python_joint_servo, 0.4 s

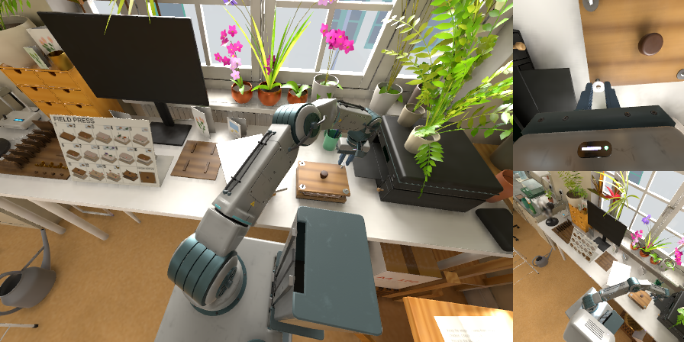R joints 112 65 -33 59 33 64 -56, -345 -539 105, 0 0 -100, 100 5 0, 21. Torso joints 505. Base. Head -80 53. Camera -64 76 773, 10 -60 -80, -99 -17 0
arm.servo_j([1.960, 1.134, -0.569, 1.025, 0.577, 1.121, -0.981])
arm.gripper.move(0.021)
torso.move(0.505)
base.move(0.000, 0.000, 0.000)
head.move(-1.400, 0.919)

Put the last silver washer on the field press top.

arm.servo_j([1.962, 1.132, -0.568, 1.040, 0.578, 1.110, -0.990])
arm.gripper.move(0.000)
